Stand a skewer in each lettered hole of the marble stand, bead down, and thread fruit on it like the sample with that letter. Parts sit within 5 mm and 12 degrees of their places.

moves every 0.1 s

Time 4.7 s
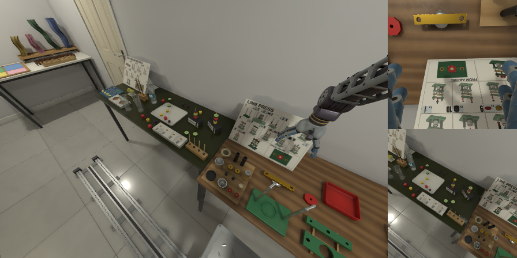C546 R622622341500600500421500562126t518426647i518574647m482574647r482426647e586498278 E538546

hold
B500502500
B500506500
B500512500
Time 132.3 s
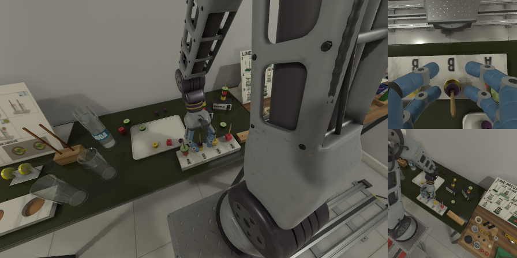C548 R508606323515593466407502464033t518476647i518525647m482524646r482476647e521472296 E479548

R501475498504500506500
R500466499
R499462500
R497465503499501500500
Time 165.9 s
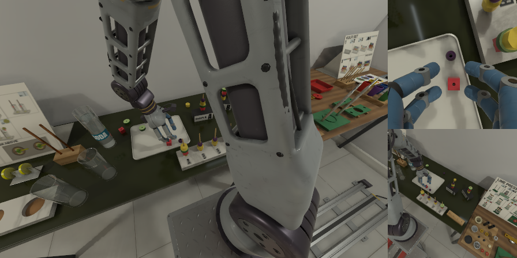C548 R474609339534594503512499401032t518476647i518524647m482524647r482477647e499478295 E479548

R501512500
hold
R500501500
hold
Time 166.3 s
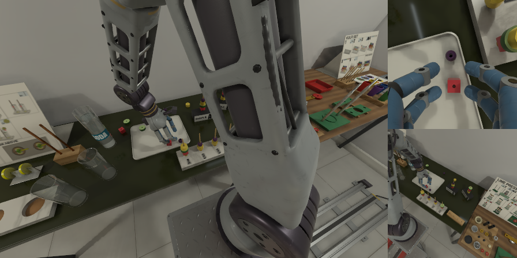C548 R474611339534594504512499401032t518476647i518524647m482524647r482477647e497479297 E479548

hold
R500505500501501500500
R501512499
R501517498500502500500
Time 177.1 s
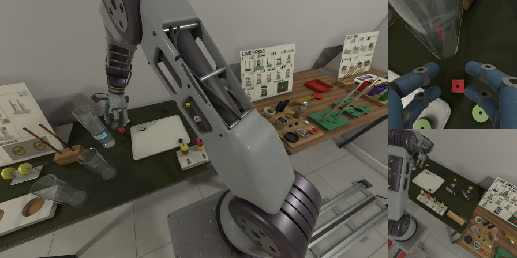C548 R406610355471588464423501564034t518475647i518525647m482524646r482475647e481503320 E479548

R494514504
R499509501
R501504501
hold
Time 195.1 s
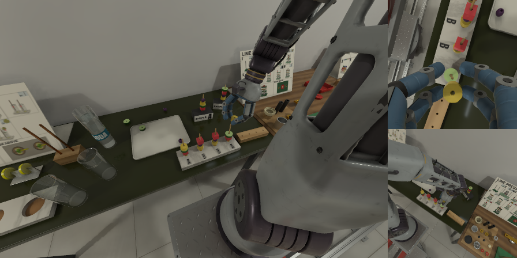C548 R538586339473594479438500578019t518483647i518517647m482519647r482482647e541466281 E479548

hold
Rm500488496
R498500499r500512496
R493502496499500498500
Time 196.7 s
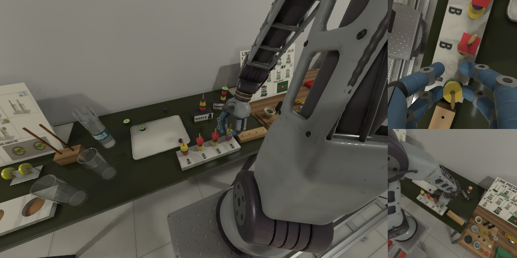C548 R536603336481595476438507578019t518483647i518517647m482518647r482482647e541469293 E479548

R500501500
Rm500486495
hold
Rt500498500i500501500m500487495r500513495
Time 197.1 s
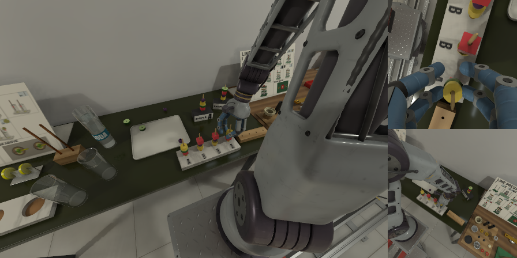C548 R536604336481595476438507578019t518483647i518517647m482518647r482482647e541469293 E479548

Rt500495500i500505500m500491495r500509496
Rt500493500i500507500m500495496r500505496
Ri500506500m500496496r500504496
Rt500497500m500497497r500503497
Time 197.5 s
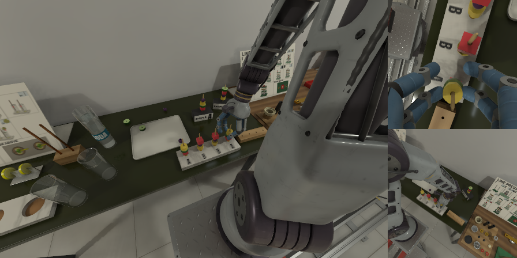C548 R536604336481595476438507578031t518476647i518523647m482519645r482481645e541469293 E479548

Rm500498498r500502498
Rm500499500r500501500
Rm500500501r500501500
Rm500501501r500499501
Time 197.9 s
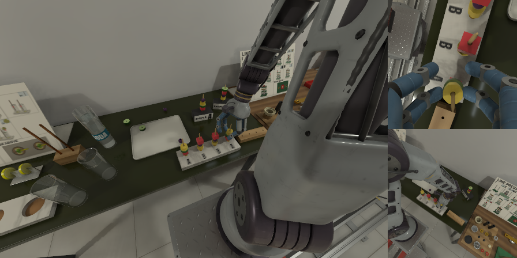C548 R536604336481595476438507578034t518475647i518525647m482520645r482480644e541469293 E479548

Rm500501501r500499501
Rm500502501r500498501
Rm500503501r500497501
R500499500m500503501r500496501
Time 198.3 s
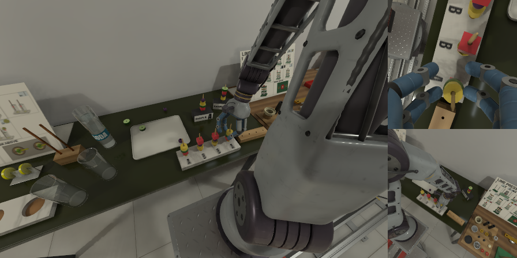C548 R536604336481595476438507578034t518475647i518525647m482523646r482478646e541469293 E479548

R501494500501500504500m500503501
R502486501503500508500
R501473500502500506500
R499461499
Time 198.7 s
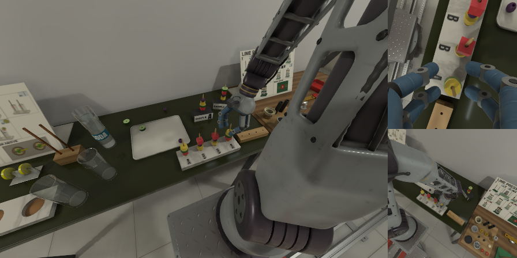C548 R536595336474594479438500578034t518475647i518525647m482525647r482475646e542468287 E479548

R498458499500499501500
R496462500500497501500
R488472499500493500500
R480484499500489500500
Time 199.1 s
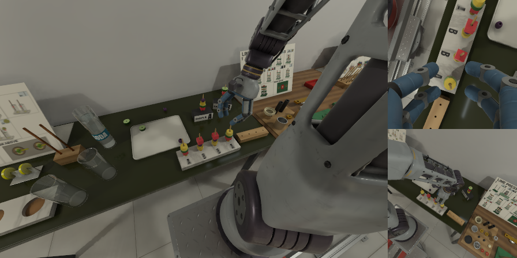C548 R532581336475594478432499574034t518475647i518525647m482525647r482475646e540465275 E479548

R474497499499485500500
R471505500499483500500
R470509501500482500500
R471509501500481501500
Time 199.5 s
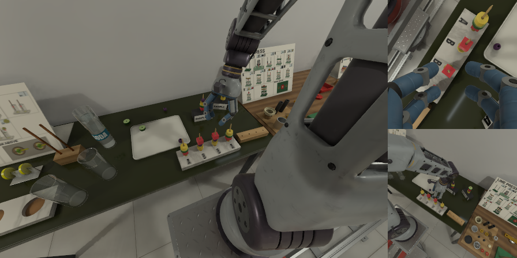C548 R520583336482594472416500554034t518475647i518525647m482525647r482475646e537466278 E479548

R471509501500481501500
R470509501500482500500
R470508500500482500500
R470508499500482501500
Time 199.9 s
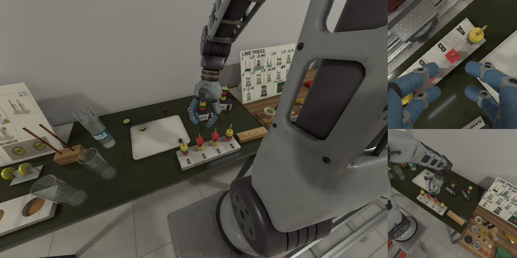C548 R508586336491594467404501528034t518475647i518525647m482525647r482475646e532467285 E479548

R470508499500482501500
R469508501500482500500
R469508501500482500500
R469509501500482501500
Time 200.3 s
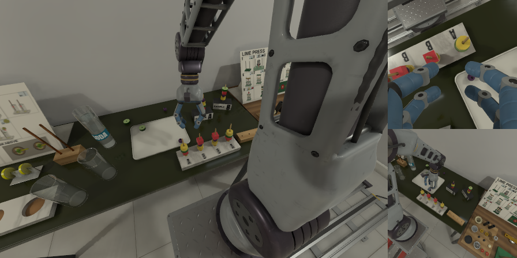C548 R496589336499594466400501505034t518475647i518525647m482525647r482475646e525469291 E479548

R471512500500482501500
R475517501500482500500
R483528502500487500500
R490538501500492501500
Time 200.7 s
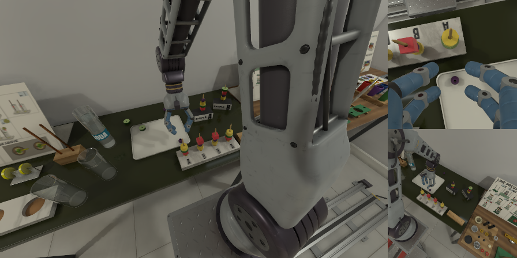C548 R485600336508594467402500479034t518475647i518525647m482525647r482475646e516473298 E479548

R495538500
R498532500
R500523500
R501514500
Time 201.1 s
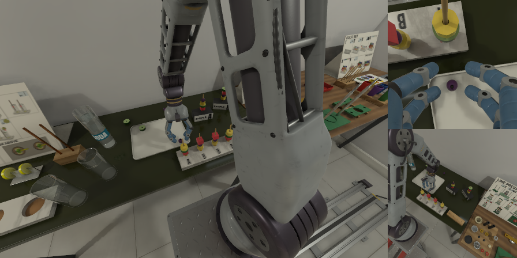C548 R485612336508594467403500477034t518475647i518525647m482525647r482475646e510479307 E479548

R500506500
R500502500
hold
hold
R500504500
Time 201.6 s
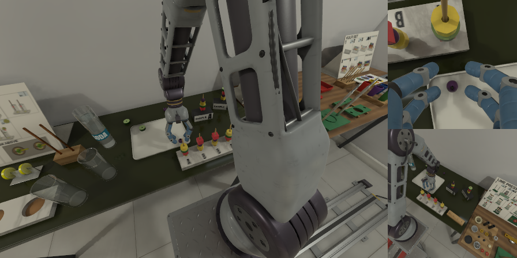C548 R485613336508594467403500477034t518475647i518525647m482525647r482475646e510479308 E479548

R501509500
R502515500
R502518500
R501515501
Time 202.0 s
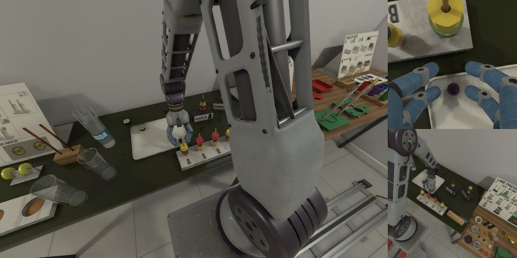C548 R485619336508594467403500477034t518475647i518525647m482525647r482475646e508482311 E479548

R500510501
hold
R500501500
hold
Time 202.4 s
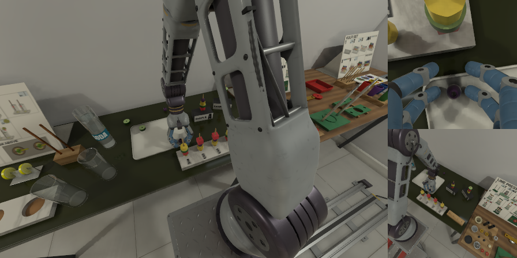C548 R485622337508594467403500477034t518475647i518525647m482525647r482475646e507483313 E479548

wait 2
Rt500504500i500497500m500496500r500503500
Rt500505500i500495500m500495500r500506500
Rt500505500i500495500m500495500r500509500
Rt500505500i500495500m500495500r500504500
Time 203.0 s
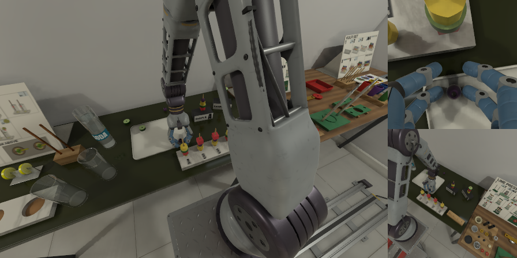C548 R485622337508594467403500477025t518480647i518521647m482521647r482480646e507483313 E479548

Rt500505500i500495500m500495500r500504500
Rt500501500i500498500m500498500r500501500
Rt500504498i500494498m500493498r500507498
Ri500494498r500507498
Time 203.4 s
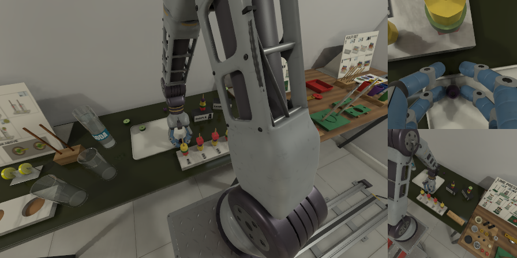C548 R485622337508594467403500477018t518484647i518517647m482518647r482483646e507483313 E479548

R500497500t500504499i500494498m500493498r500508498
R500491500i500497499r500507498
R500479499
R500466498500499500500
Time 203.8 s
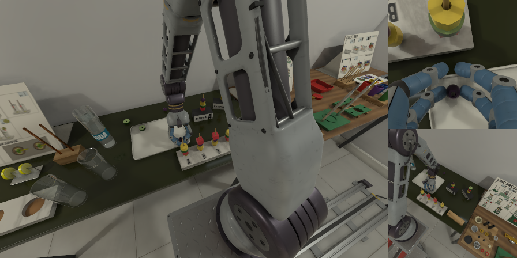C548 R485617336508594467403500477007t518488645i518511644m482517647r482484646e508481310 E479548

R501457494500497500500t500497501i500504502m500498500r500501500
R502454489500495500500m500497500
R504456482500494500500
R507461475499494499500t500499501m500496499r500502500
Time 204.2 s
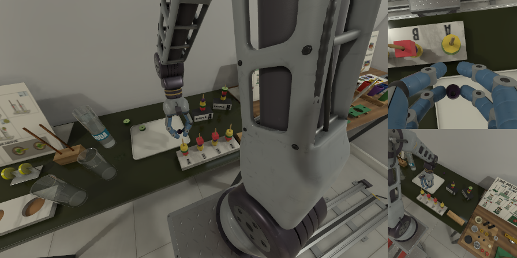C548 R486600333509594468404500472013t518486646i518514646m482517647r482484647e516472295 E479548

R508468471499495499500m500496499
R506477472499496500500m500496499
R504485478499497500500m500495499r500503499
R503491487r500504499
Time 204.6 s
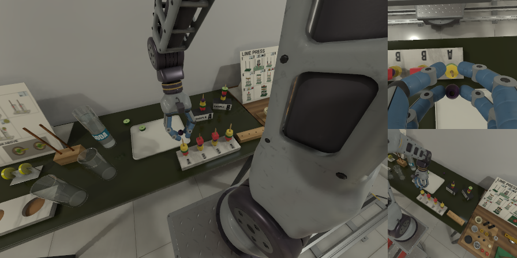C548 R489587321512594468406500465014t518485647i518515646m482516647r482483647e523467281 E479548

R502495493
Rm500496498r500505499
Rm500495498
Rr500506498
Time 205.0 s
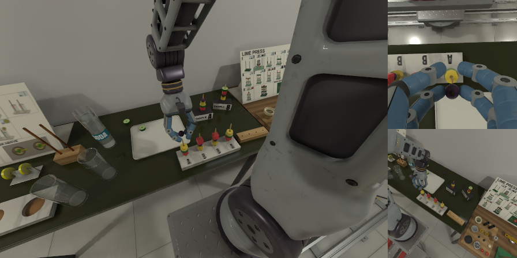C548 R490586319512594468406500465014t518485647i518515646m482516647r482483648e524467280 E479548

hold
Rm500495498
Rr500507498
hold
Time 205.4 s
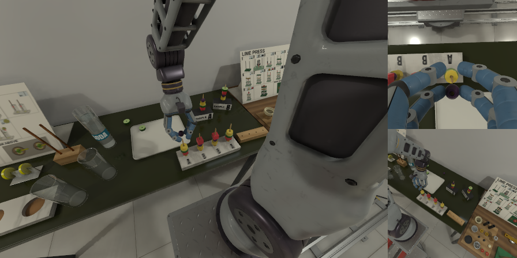C548 R490586319512594468406500465014t518485647i518515646m482516647r482483647e524467280 E479548

Rr500507497
R500500498500499498500m500494498r500507497
R501501496499499496500r500507497
R500502495498500494500
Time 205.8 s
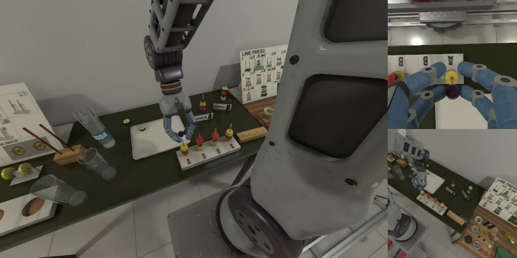C548 R490586318515593467407502464014t518485647i518515646m482516647r482484647e523467280 E479548

R500503497498500493500
R499504499498500494500m500493498r500507498
R500506500m500493497
R501509500m500492497
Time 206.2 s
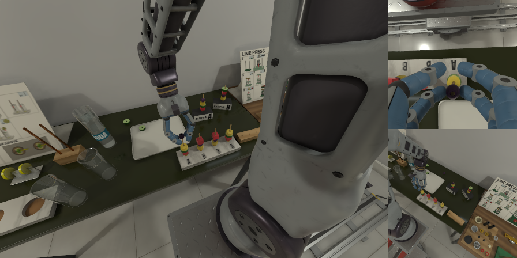C548 R490588317522591465407509464014t518485647i518515646m482516647r482484647e520468283 E479548

R502513499r500508497
R501517499
R501521498
R500519498
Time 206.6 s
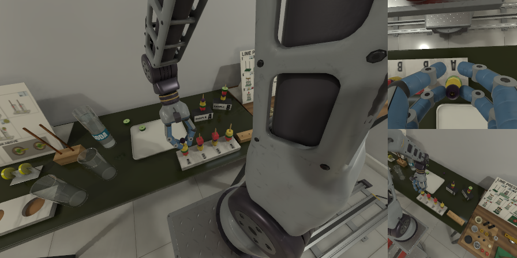C548 R490595317522591465407509464014t518485647i518515646m482516647r482484647e517470287 E479548

R500513499m500492497
R500508500r500509497
hold
Rm500491497
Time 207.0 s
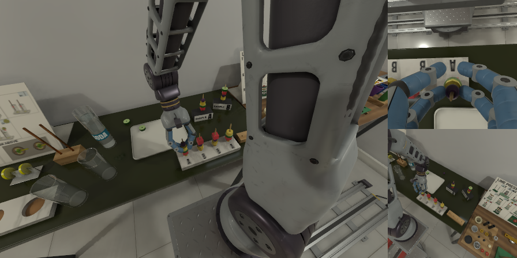C548 R490599316522591465407509464014t518485647i518515646m482516646r482484647e515471290 E479548

hold
Rr500510497
Rt500496500i500504500m500495498r500506497
Rt500493499i500508500m500500498r500502497
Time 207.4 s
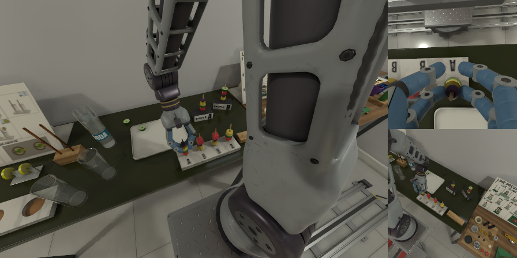C548 R490599316522591465407509464018t518483647i518517646m482516646r482484646e515471290 E479548

Rt500490500i500510501m500505499r500497498
Rt500490500i500511500m500510499r500491499
Rt500492500i500508500m500512500r500489500
Ri500505500m500509501r500490501
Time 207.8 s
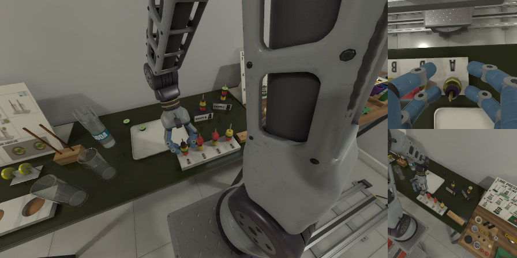C548 R490599316522591465407509464041t518471647i518528647m482526645r482475645e515471290 E479548

Rm500505501
Rr500497501
hold
hold
R501494500502500506500
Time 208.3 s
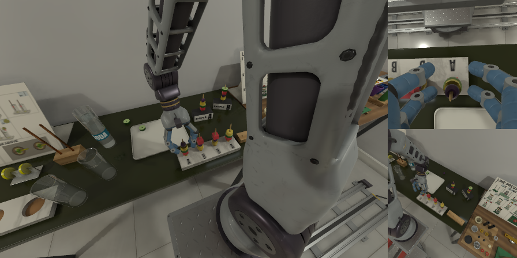C548 R490599316521591465407508464043t518470646i518529647m482529646r482470646e515471289 E479548

R502486500504500511500
R501475500503500508500
R498471502
R491476506
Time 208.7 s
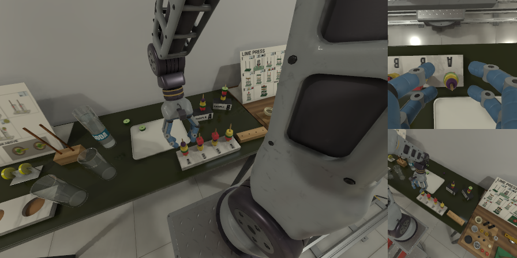C548 R490588317512594469407500464043t518470646i518529647m482529646r482470646e523467280 E479548

R484487511500500500500
R473502518501500501500
R465513524502500501500
R462518528
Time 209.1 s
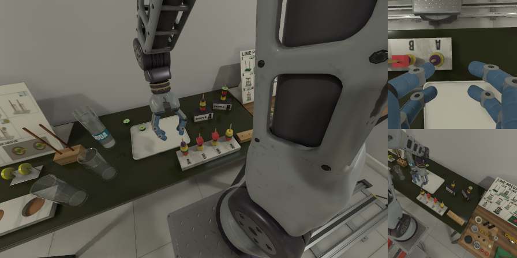C548 R477590326512595470407500464043t518470646i518529647m482529646r482470646e517469286 E479548

R462518528502500501500
R460518527503500501500
R460518527503500501500
R460520529502500502500
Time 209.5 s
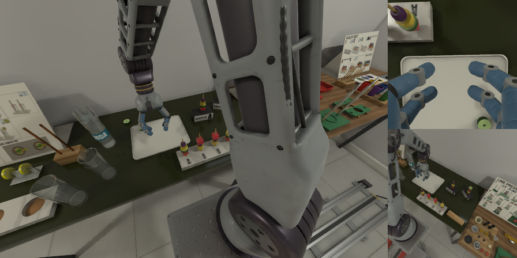C548 R460598338511596473407501464043t518470646i518529647m482529646r482470646e504477299 E479548

R460521531502500502500
R459520530503501501500
R459519528503501501500
R463517527502500502500
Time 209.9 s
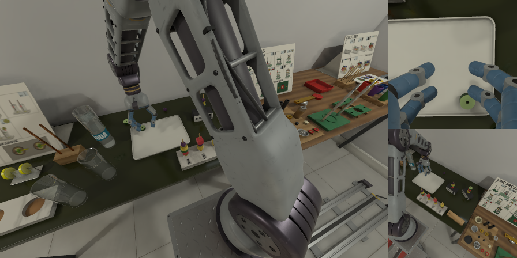C548 R443607351510596476407501464043t518470646i518529647m482529646r482470646e491489310 E479548

R469516524502500502500
R478517518502500501500
R486519512
R493516506
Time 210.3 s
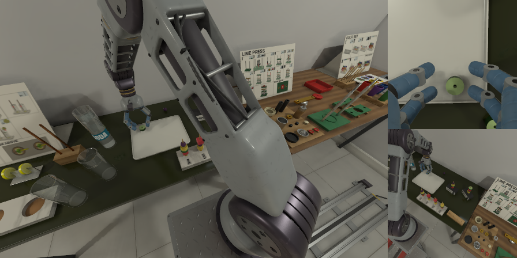C548 R434614358509597477407500464043t518470646i518529647m482529646r482470646e483498317 E479548

R498511502
R500506500
hold
hold
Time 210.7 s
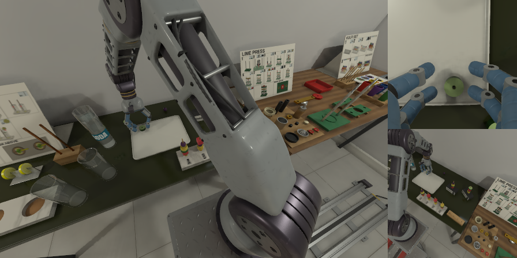C548 R434616358509597477407500464043t518470646i518529647m482529646r482470646e482500318 E479548

R500506500
R500513500
R499515500
R498512500
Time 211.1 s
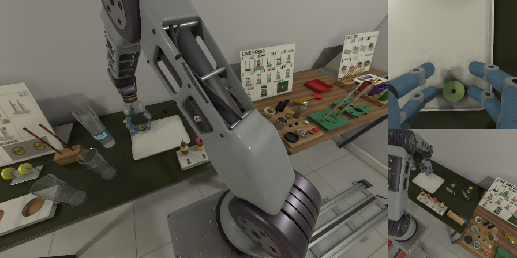C548 R434621358509597477407500464043t518470646i518529647m482529646r482470646e481502319 E479548

R499508500
hold
hold
Rm500501501
Rr500500501
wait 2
Rt500503500i500496500m500497500r500503500
Rt500505500i500495500m500495500r500505500
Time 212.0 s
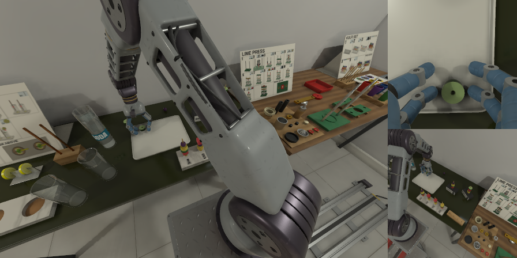C548 R434622358509597478407500464042t518471646i518529647m482529647r482471647e480503319 E479548

Ri500495500
Rt500504500i500495500m500495500r500505500
Rt500504500i500496500m500495500r500505500
Rt500502500i500499500m500498500r500502500
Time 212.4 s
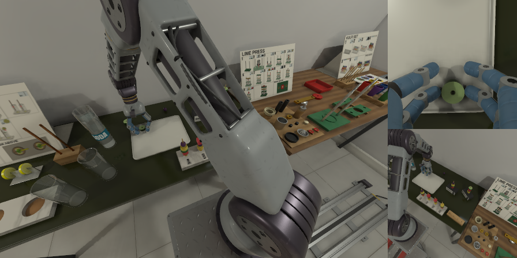C548 R434622358509597478407500464031t518476646i518523647m482525647r482475647e480503319 E479548

Rt500503499i500494498m500494498r500506498
Rt500504499i500493498m500493498r500507498
Ri500493498
Rr500506499
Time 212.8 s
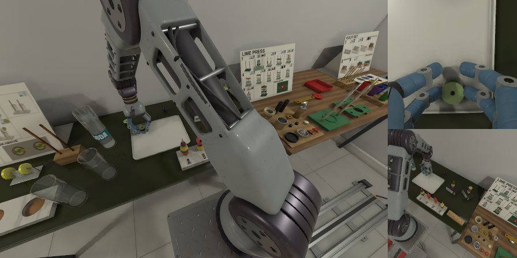C548 R434622358509597478407500464021t518480646i518517645m482522646r482478646e480503319 E479548

hold
hold
R500497500
R500491499
R503482498
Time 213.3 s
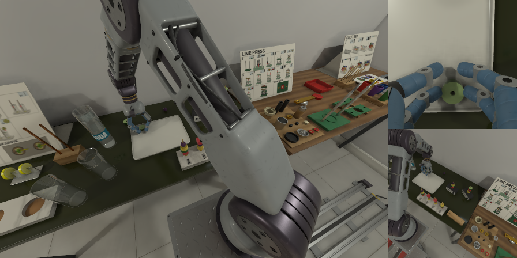C548 R434621358509597478407500464017t518481645i518514644m482522646r482478646e481502319 E479548

R509475496
R521473493
R534477487
R543481483
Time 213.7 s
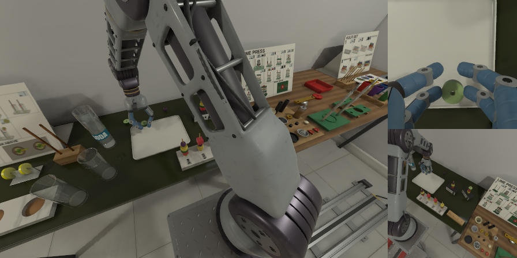C548 R442610355508597478407500464017t518481645i518514644m482522646r482478646e488492313 E479548

R547482481
R549482480
R550482480
R549482480
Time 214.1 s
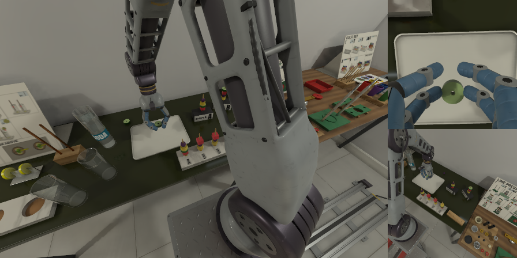C548 R463603346508597478407500464017t518481645i518514644m482522646r482478646e503480304 E479548

R548482479
R548482478
R549480478
R547480480
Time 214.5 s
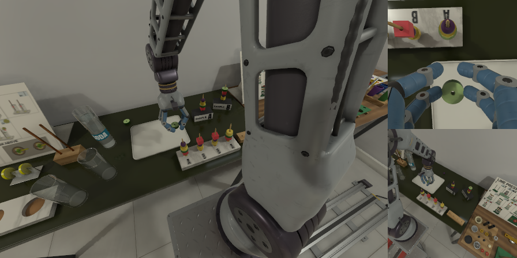C548 R481596338508597478407500464017t518481645i518514644m482522646r482478646e518471291 E479548

R543480481
R537483484
R531487488
R524492491
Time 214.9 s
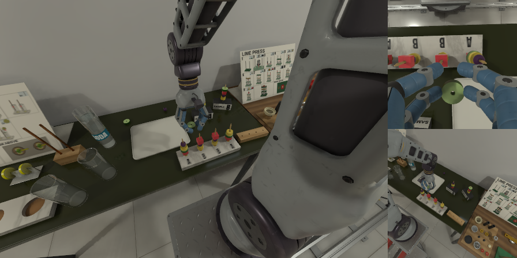C548 R499588330508597478407500465017t518481645i518514644m482522646r482478646e528466279 E479548

R516496493
R508498496
hold
hold
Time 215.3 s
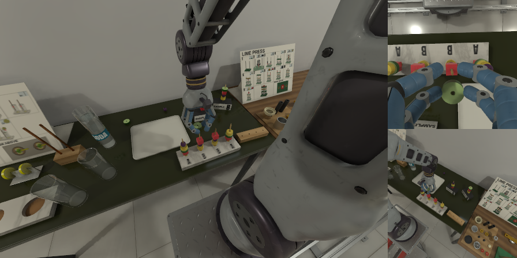C548 R505586327508597478407500464017t518481645i518514644m482522646r482478646e531465275 E479548

hold
hold
hold
R502502494499500498500
R504503489498500496500
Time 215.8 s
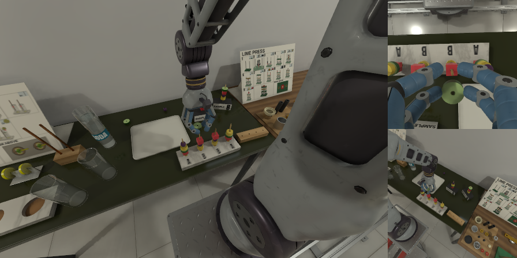C548 R505586327509597477407500464017t518481645i518514644m482522646r482478646e531465275 E479548

R504504490497500495500
R502504493497500496500
R500506496
R500508499499500499500
